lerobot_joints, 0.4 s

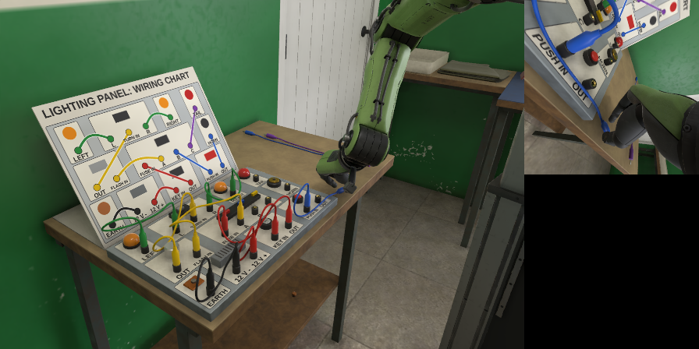R joints -62 44 120 -96 104, -21 -436 843, -57 -5 -82, 11 -99 -2, 11, tips 15 29 125, 15 65 126, 7 44 74, -10 40 66. Torso joints 801. Camera 705 72 1332, -60 -65 -47, -74 67 1
{"j1.pos": -61.9, "j2.pos": 44.1, "j3.pos": 120.3, "j4.pos": -96.5, "j5.pos": 104.0, "grip.pos": 11, "thumb_x.pos": 15.0, "thumb_y.pos": 28.8, "thumb_z.pos": 124.6, "index_x.pos": 14.9, "index_y.pos": 65.1, "index_z.pos": 125.6, "middle_x.pos": 6.5, "middle_y.pos": 43.8, "middle_z.pos": 74.0, "ring_x.pos": -10.1, "ring_y.pos": 40.2, "ring_z.pos": 65.8, "t1.pos": 800.9}

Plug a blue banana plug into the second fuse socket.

{"j1.pos": -61.9, "j2.pos": 43.8, "j3.pos": 119.4, "j4.pos": -94.4, "j5.pos": 105.7, "grip.pos": 12, "thumb_x.pos": 14.8, "thumb_y.pos": 28.7, "thumb_z.pos": 124.6, "index_x.pos": 14.6, "index_y.pos": 65.5, "index_z.pos": 125.6, "middle_x.pos": 6.4, "middle_y.pos": 44.1, "middle_z.pos": 73.9, "ring_x.pos": -10.2, "ring_y.pos": 40.9, "ring_z.pos": 65.2, "t1.pos": 800.9}
